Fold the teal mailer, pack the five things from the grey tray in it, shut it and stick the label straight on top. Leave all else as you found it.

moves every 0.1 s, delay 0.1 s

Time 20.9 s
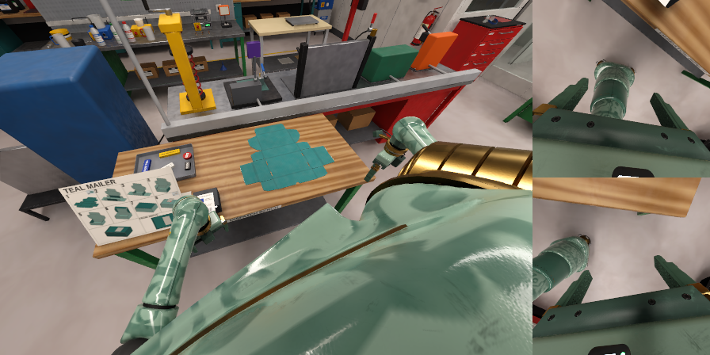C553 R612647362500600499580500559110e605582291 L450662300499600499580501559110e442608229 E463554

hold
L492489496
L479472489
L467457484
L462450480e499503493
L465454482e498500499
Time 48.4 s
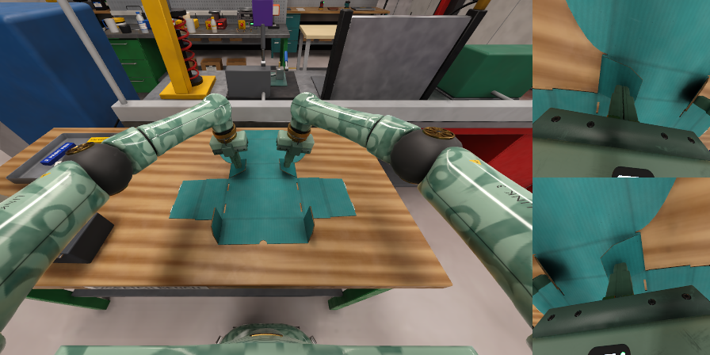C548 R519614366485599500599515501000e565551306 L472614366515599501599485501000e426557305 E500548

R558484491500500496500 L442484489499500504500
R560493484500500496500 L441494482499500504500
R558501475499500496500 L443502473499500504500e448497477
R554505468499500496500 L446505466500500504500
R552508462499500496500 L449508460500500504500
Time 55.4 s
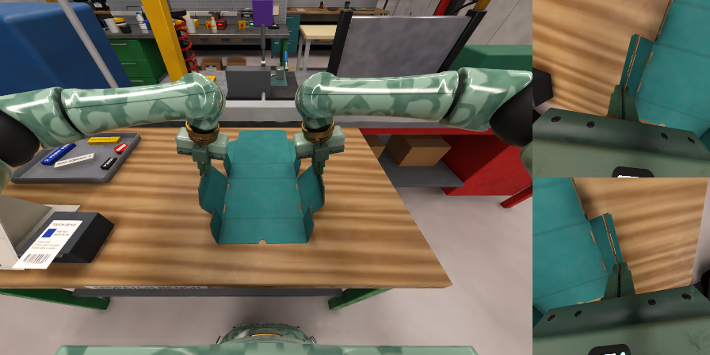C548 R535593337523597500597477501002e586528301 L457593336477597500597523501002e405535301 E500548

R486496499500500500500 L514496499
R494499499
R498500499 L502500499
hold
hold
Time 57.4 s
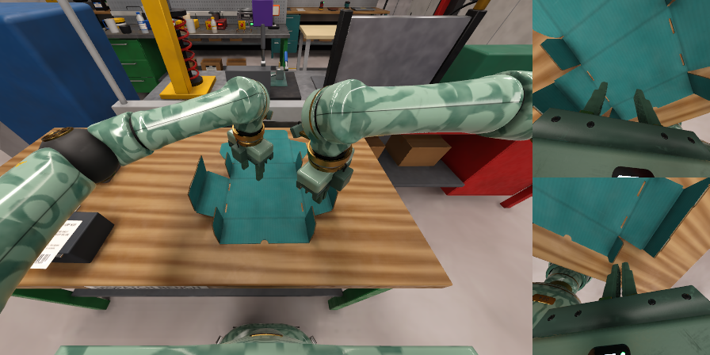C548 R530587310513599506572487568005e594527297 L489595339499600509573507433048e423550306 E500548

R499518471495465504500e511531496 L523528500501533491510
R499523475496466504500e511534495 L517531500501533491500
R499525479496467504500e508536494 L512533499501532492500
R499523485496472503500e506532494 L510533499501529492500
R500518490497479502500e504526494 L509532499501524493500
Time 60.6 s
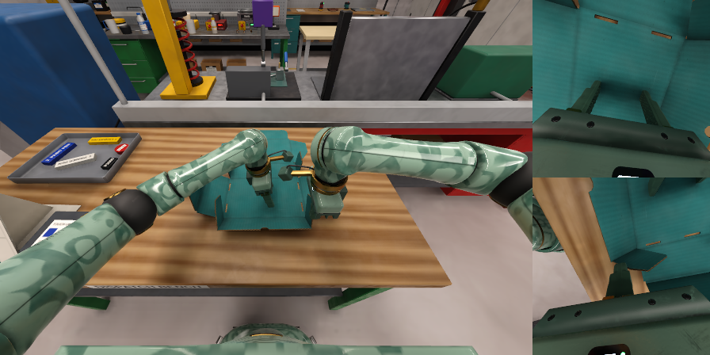C548 R529604310500600499499501600000e600552294 L502624339524597501501500400069e431578297 E500548

R500498528
R500502527
R500504527
R500508525
R500510523
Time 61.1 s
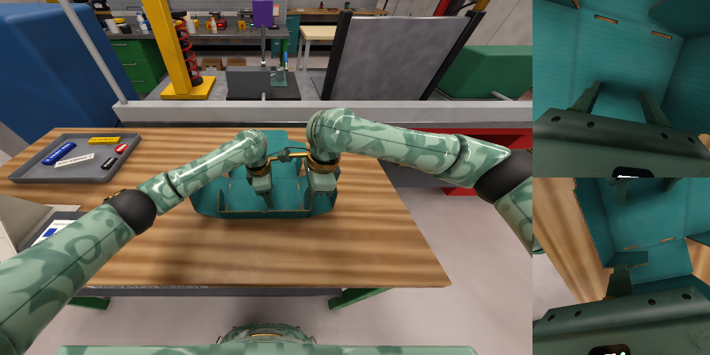C548 R529604323500600499499501600000e597553296 L502624339524597501501500400069e431578297 E500548

R500509515
R500507506
hold
hold
R501505502 L503487499500501498500
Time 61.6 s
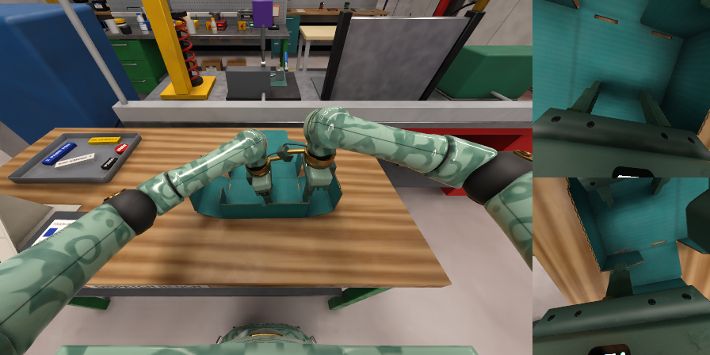C548 R529606328500600499499501600000e595555297 L502624339524597501501500400069e431579297 E500548

L507465498500501496500
L508447496500500494500
L507446488500500493496
L508456475500500493500
L510469465499500493500
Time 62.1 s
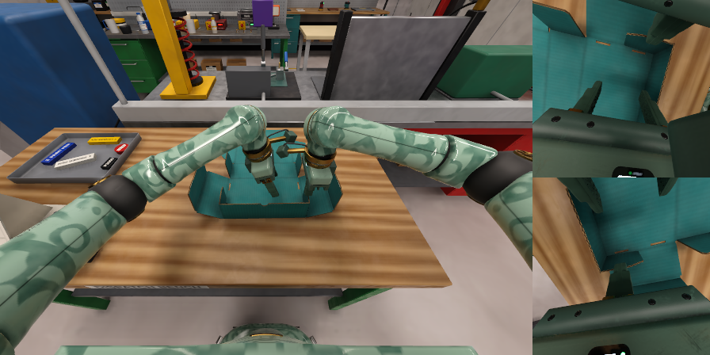C548 R529606328500600499499501600000e595555297 L506604335533594501501501400066e428572300 E500548

L512487461499500494500
L512502465499501495494
L509518478
L505528491499500499480
L502533497
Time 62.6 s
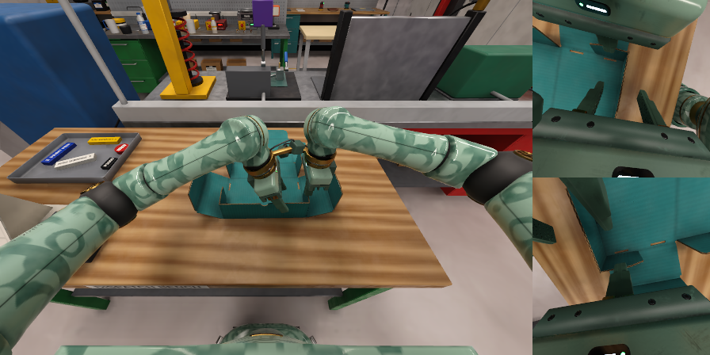C548 R529606328500600500499500600000e595555297 L511603319540591500500500400045e424574298 E500548

L500531499e501522487
L500519501
L500507501
hold
L500500500500500500460
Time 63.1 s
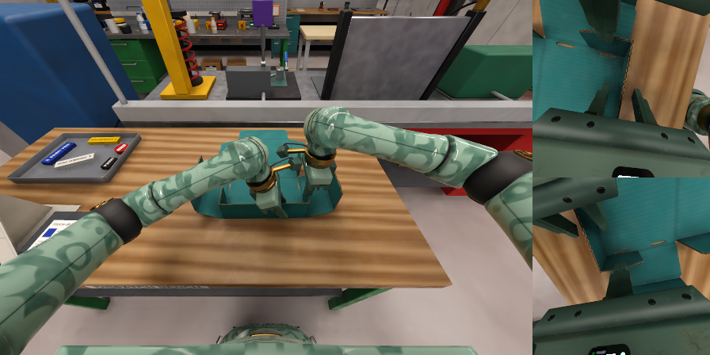C548 R529606328500600500499500600000e595555297 L511613319541591500501500400040e424582294 E500548

hold
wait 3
L500502500
L500504500
L500505500
hold
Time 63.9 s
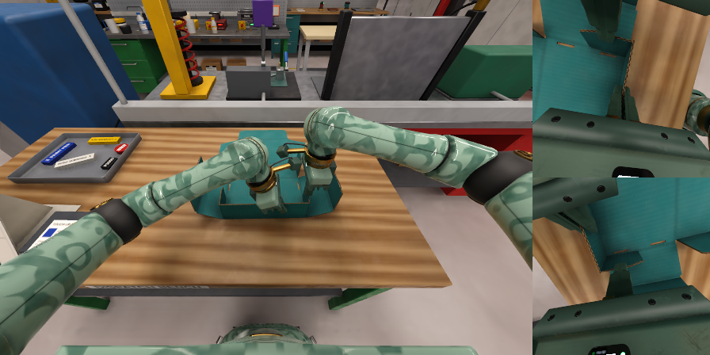C548 R529606328500600500499500600000e595555297 L511613319541591500501500400003e424582294 E500548

hold
R501489511500501500515
R500475525500501500540
R499476546500500500540
R499490562500500500540
R499499568501500500540 L500505500500501500500
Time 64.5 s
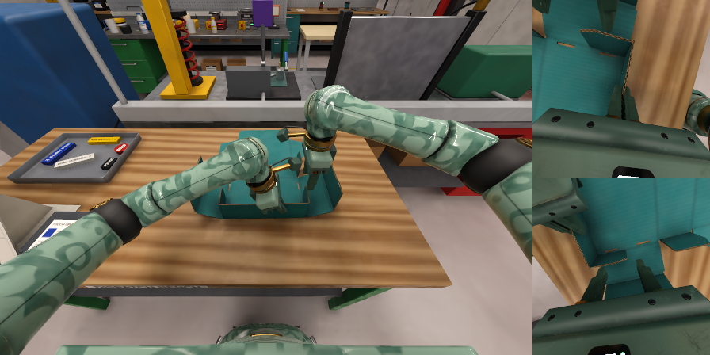C548 R529599338500600499500501600052e590550300 L511613319541591501501500400003e424582294 E500548

R499502567
R499519553
R499540536501500500500
R500549517
R500544505
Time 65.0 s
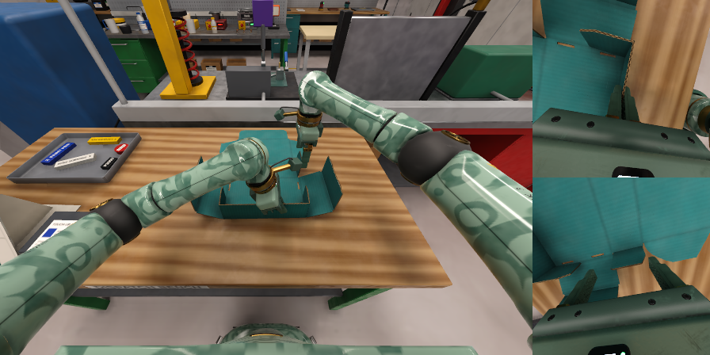C548 R529607366500600498499502600092e567553305 L511613319541591501501500400003e424582294 E500548

R500526496
R500506492
R501490490
R500484489
R500482486
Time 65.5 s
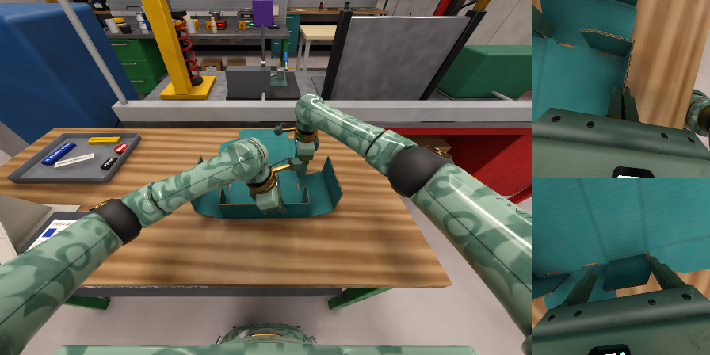C548 R529617366500600500499500600093e568558304 L511613319541591501501500400003e424582293 E500548

R500482484 L500505501
R500484482
R500486480
R499489477
R500491475
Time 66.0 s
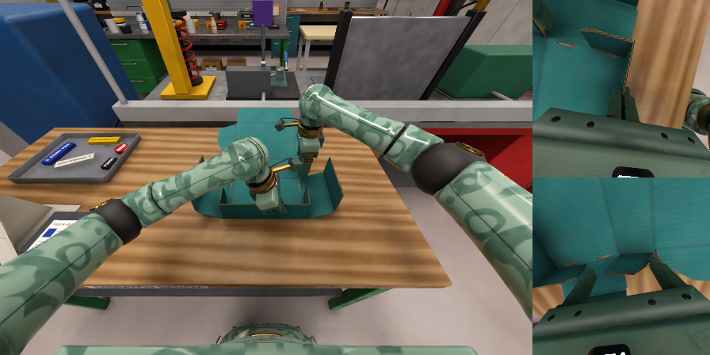C548 R529607358500600501500499600093e578556303 L511613318541591499500499400003e424582293 E500548

R500494473
R500498473
R500501473
R500504473
R500508473
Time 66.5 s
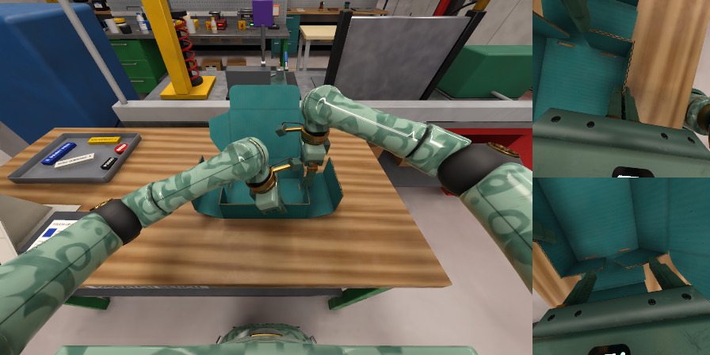C548 R529604346500600502500498600093e587554300 L511613318541591500500500400003e424582294 E500548

R500510474498500500496
R500509484
R499506496498500500485
R498506502
R500506507499500500490
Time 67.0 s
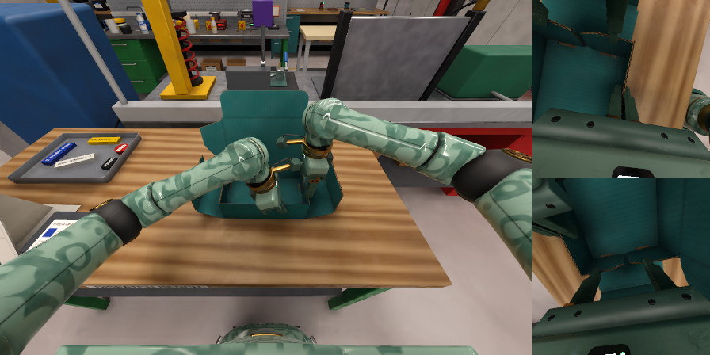C548 R529606336499600500500500600074e591555299 L511613319541591500500500400003e424582294 E500548

hold
R501506503
R501506502499500499500
hold
hold
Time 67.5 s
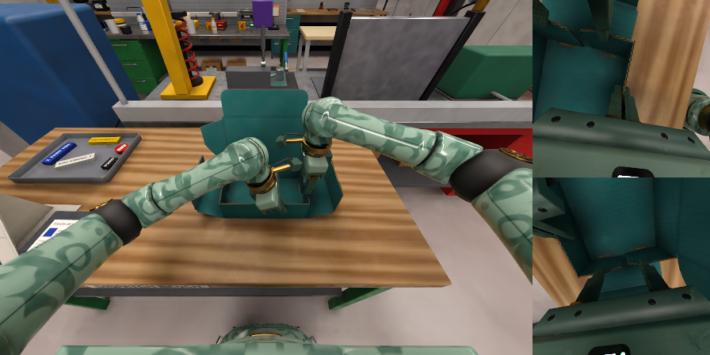C548 R529606337500600501499499600064e591555299 L511613319541591500500500400003e424582294 E500548

L500501502500499501517
L500495502
L500482502
L499469501
L496460502499499500500
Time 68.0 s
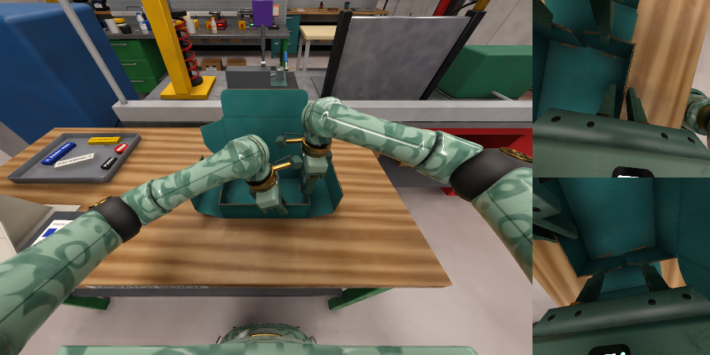C548 R529606337500600501499499600064e591555299 L511610319541591501501500400020e424580295 E500548

L491459503497496500500
L480465506492487499500
L468475511488477498522e471482499
L460483514485471498500e465487493
L457488514484470498540e463488490
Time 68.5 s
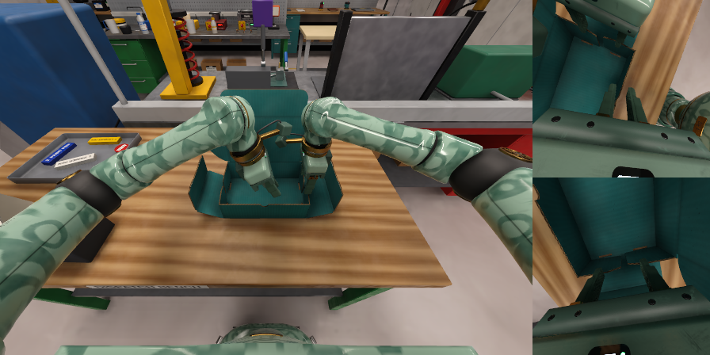C548 R529606337500600501499499600064e590555299 L505593321542591500514493401020e416567300 E500548

L457489514484470498523e463487489
L457489514484471498526e465486487
L457489514484471499500e467486486
L457489514484471499522
L457489514484470498500
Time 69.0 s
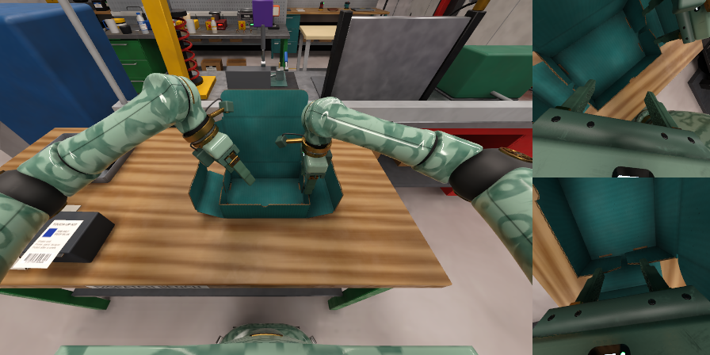C548 R529606337500600501499499600064e591555299 L481585328546589498564465432087e398560294 E500548

L457489515485470498500
L457489515485471499500
L458491514485472499500
L462502513488478499500
L469516511492485499500
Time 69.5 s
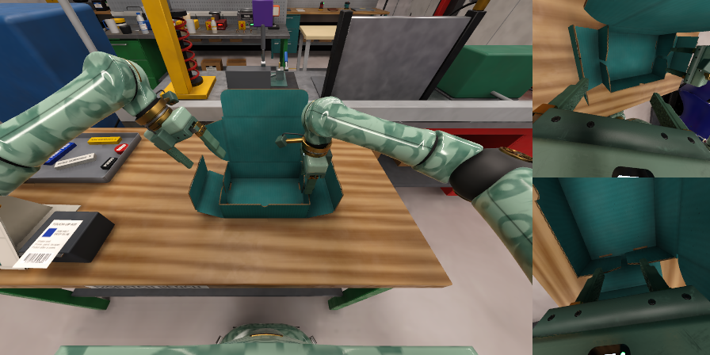C548 R529606337500600501499499600064e591555299 L458579335549587500586451485110e384552285 E500548

L482532507
L494542503499498500500
L500547502
L501547501
L501539501
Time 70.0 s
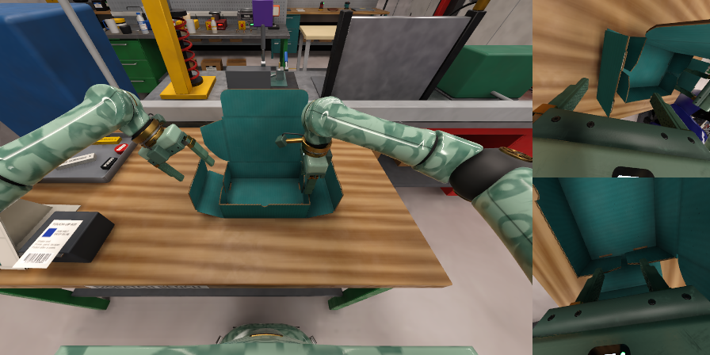C548 R529606337500600501499499600064e590555299 L449596338550586500586450501110e381559280 E500548

L502529501501500499500
L513518501501500493500
L522510500500500487500
L517504501500499489500
L507502501
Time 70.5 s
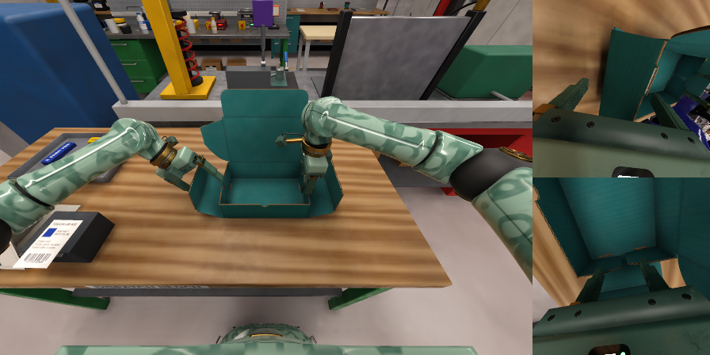C548 R529606337500600501499499600064e591555299 L454609338558581500581442500110e383567278 E500548

L501500501500500499500
hold
hold
L508497502
L516493503500501500500
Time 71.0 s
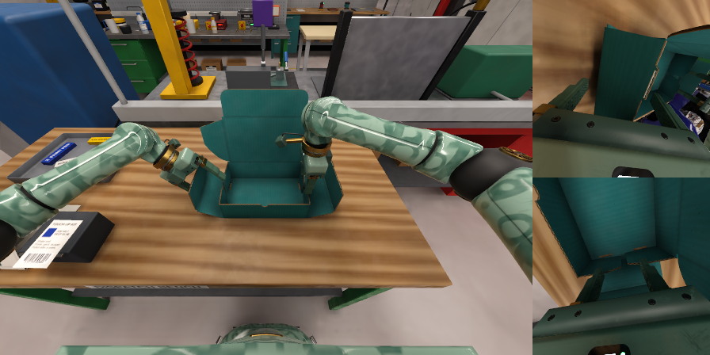C548 R529606337500600501499499600064e590555299 L456610338562579500579438500110e383569278 E500548

L517488502500501497500
L512484501500501494500
L510484501500500492500
L511486501500500491500
L512488501500500491500
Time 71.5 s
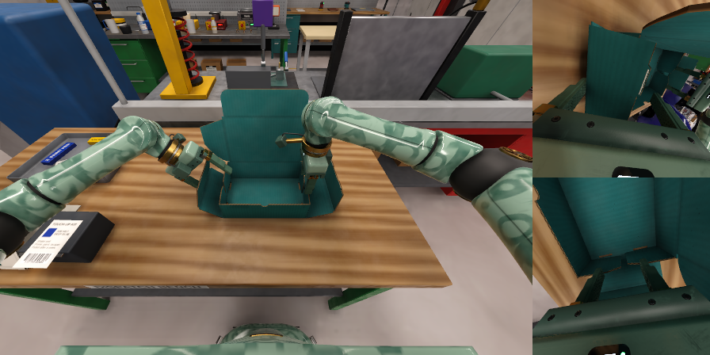C548 R529606337500600501499499600064e591555299 L463603339567574500574433500110e385568280 E500548

L512489501500500491500
L512490501500500490500
L512492500500500490500
L512494500500500491500
L511496501500500492494
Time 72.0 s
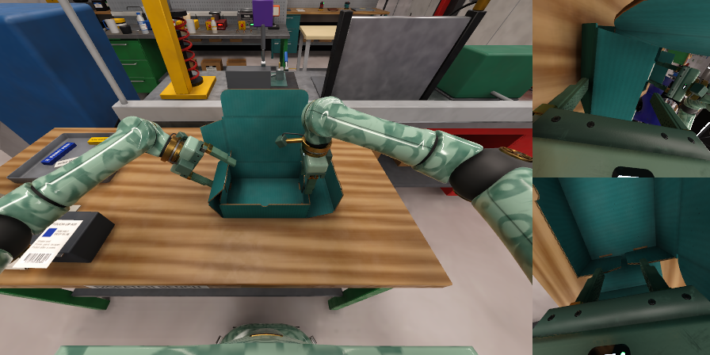C548 R529606337500600501499499600064e591555299 L468598339578562500562422499110e386571279 E500548

L505502501
L499509501500500500478
L496512501500500506500
L497512501499500510483
L498511500499500514500
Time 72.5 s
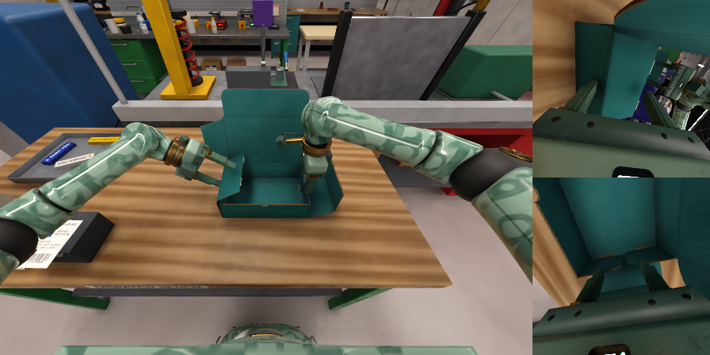C548 R529606337500600500499500600064e591555299 L470600339580560500560420499082e387573279 E500548

L499512500500500517490
L500512500500500520500
L502512501500500520500
L502513501500500519500
L501513500500500518493
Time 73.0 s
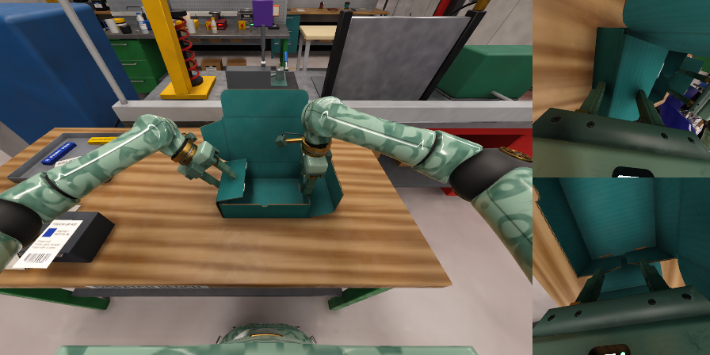C548 R529606337500600500499500600064e590555299 L469606339559581500581441500055e390567285 E500548

R501506501 L499513500500500515500e513496511
L498512501500500514492e512498510
L496511501500500517500
L496509501500500521490
L495507501500501522500
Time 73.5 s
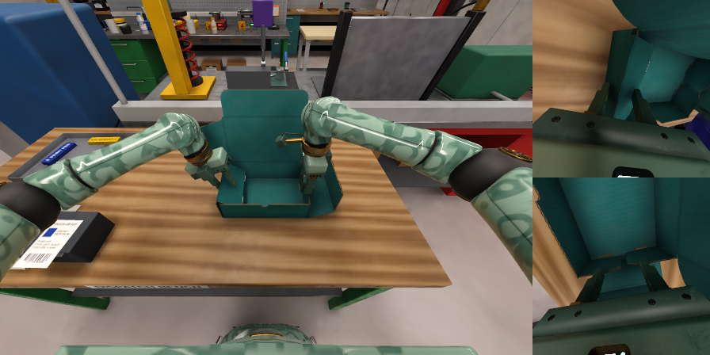C548 R529606337500600500499500600064e590555299 L469611339533594500594467500041e397564292 E500548

L495505501501500521491
L495506502507499515500
L496507503514500509497
L495509503517500505500
L495510503518500503500
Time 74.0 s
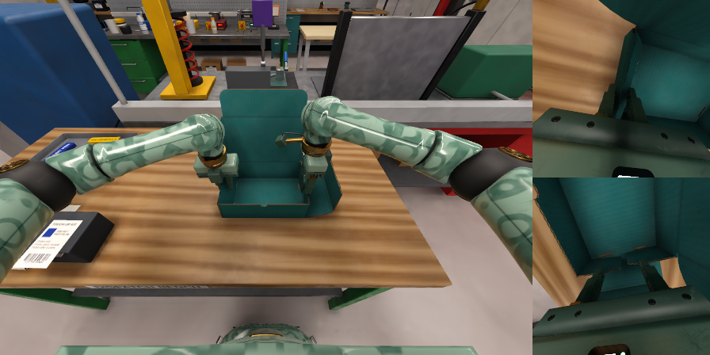C548 R529606337500600500499500600064e590555299 L467613339505600507600495499021e403559297 E500548

L495510503518499503500
L494509503518499504500
L495509503518500504500
L495508503516500504496
L496508502510500503500
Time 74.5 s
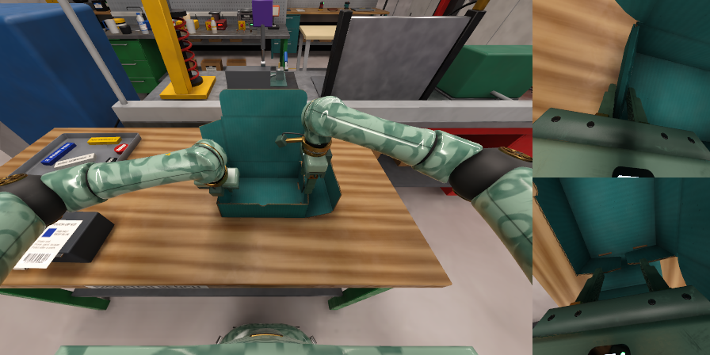C548 R529606337500600500499500600064e590555299 L466616341499591542600501499020e399564293 E500548

L496508501504500501496
L497509501
L498509501
L498508501
L498508500499499501497
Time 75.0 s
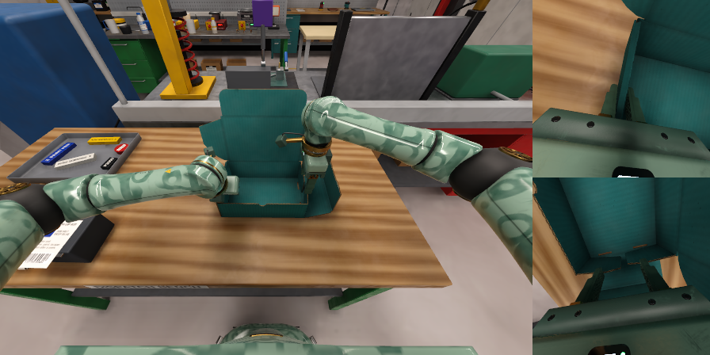C548 R529606337500600500499500600064e590555299 L465619341498586551600503499015e398567291 E500548

L498509500
L499510500
L499510500
L499511501
L499512501500500501500
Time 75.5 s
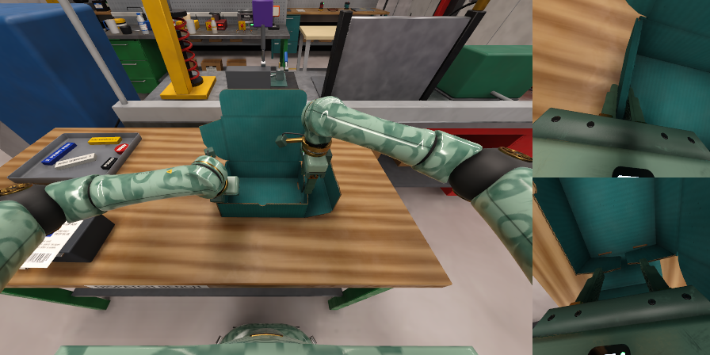C548 R529606338500600501499499600064e590555299 L465619341498587550600503500014e398567291 E500548

L499512501
L499512501
L499512501501500501493
L499511501501500501493
L499511501501500500493
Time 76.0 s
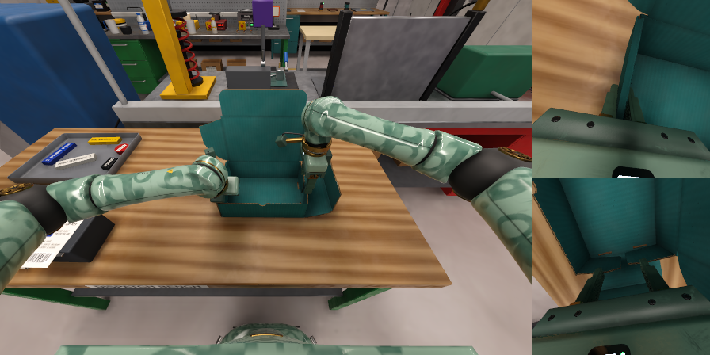C548 R529606338500600501499499600064e590555299 L465620341498587549600503500014e398567292 E500548

hold
hold
hold
L501511502502500502495
L501511502502500502495
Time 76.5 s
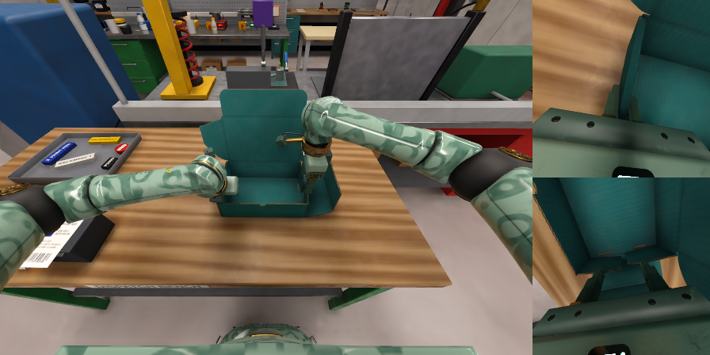C548 R529606338500600501499499600064e590555299 L465620341499587549600502500009e398567291 E500548

hold
hold
L500511501502500503509
L500512501
hold
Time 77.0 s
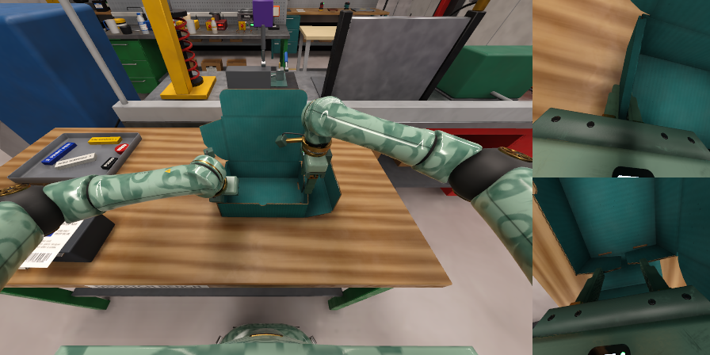C548 R529606338500600501499499600064e590555299 L465620341499587549600502499009e398567291 E500548

L501512501501499501509
hold
L501512502502500501500
hold
L501511502502500501509
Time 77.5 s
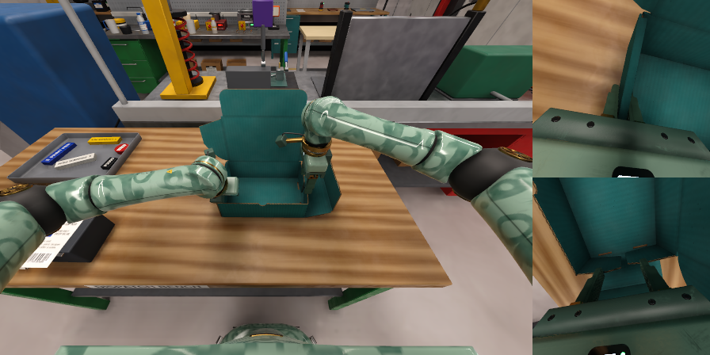C548 R529606338500600501499499600064e590555299 L465620341498587549600503500011e398568291 E500548

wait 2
R500497501 L501508501
R500487501 L501505501
R500480501
R500478500
R501476500500501501500 L501505501
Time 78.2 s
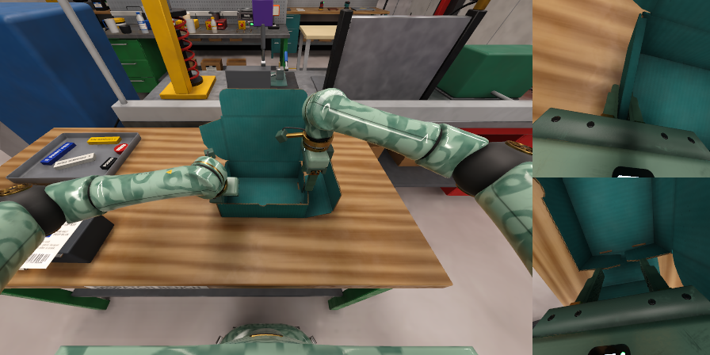C548 R529601337500600500499500600064e590552299 L465620340498587549600503499011e398567291 E500548

R502475500499504502500
R504476500495515504500
R508478500492526507511
R514481499491532508500
R519485499491533509523
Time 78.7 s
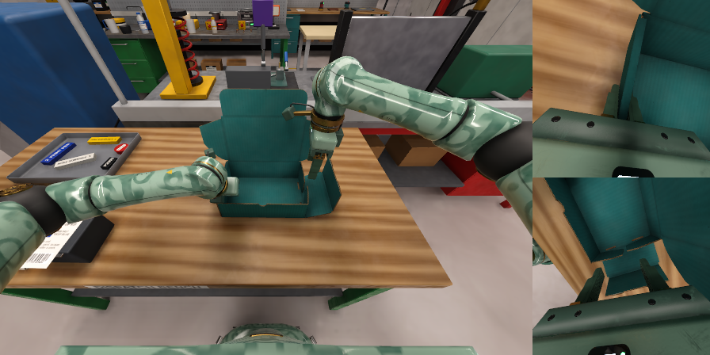C548 R531589337494600495519506598064e593543299 L465620341498587549600503499011e398567291 E500548

R521489500491533509500
R522491501491533509520
R522494501491533509500
R522497501491533509511
R517506501491532509500
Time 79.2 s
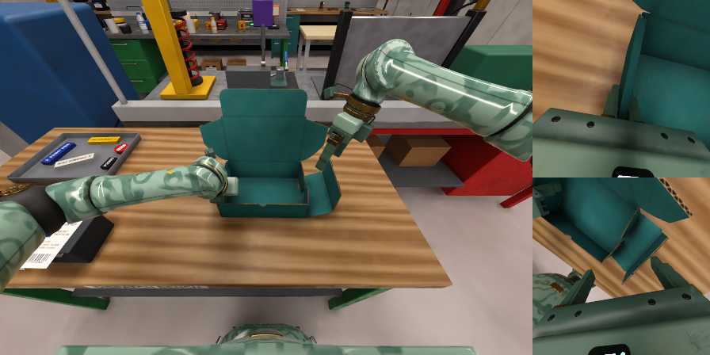C548 R541583337473596490569527568099e606539291 L465620341498587549600503499011e398567291 E500548

R511516502491532509500
R504523502491533509500
R500525502491531509500
R499525501493524507500
R500526501496516504500
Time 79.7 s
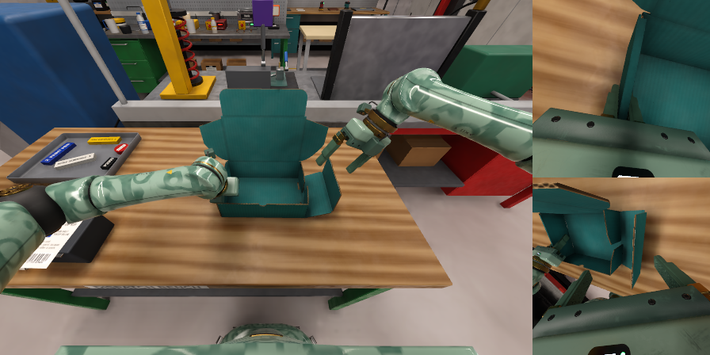C548 R546590338453588496587547514110e616545282 L465620341498587549600503499011e398567291 E500548

R500526501
R500527501500502501500
R500526501
R500526500500500500500
R500522500
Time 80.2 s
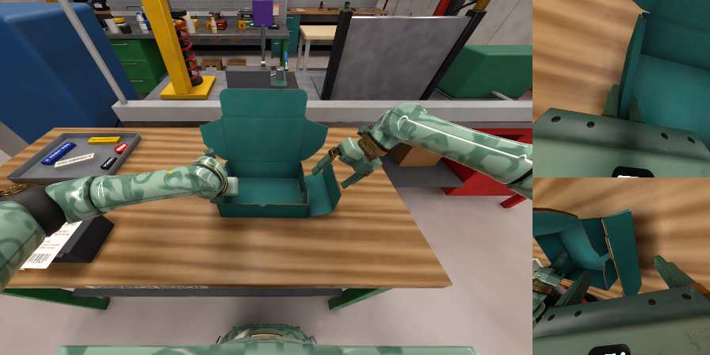C548 R546604338450586500586550499110e617552280 L465620341498587549600503499011e398567291 E500548

R498517500500500501500
R488511500500500508500
R478508500500500514500
R483504501500500511500
R493501501
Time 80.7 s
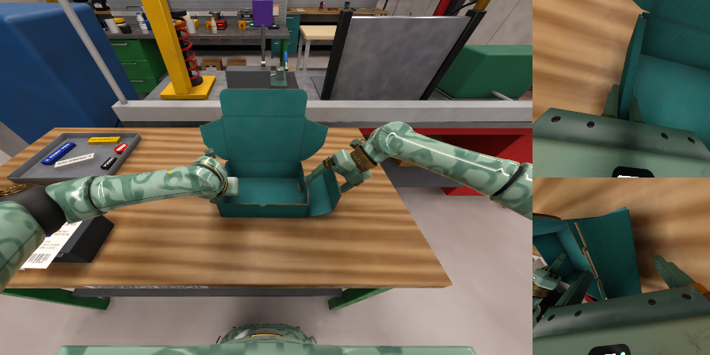C548 R542612338444583500583556499110e615558280 L465620341498587549600503499011e398567291 E500548

hold
hold
R493498501501501500500
R485494501
R484489501500501500500
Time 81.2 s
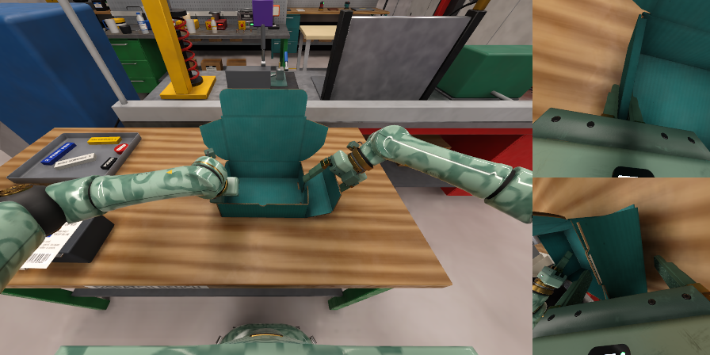C548 R539612338438579500579562499110e615559280 L465620341498587549600503499011e398567291 E500548

R489485501
R491483500500500503500
R491483500500500507500
R490484500500500509500
R490487501500500509500
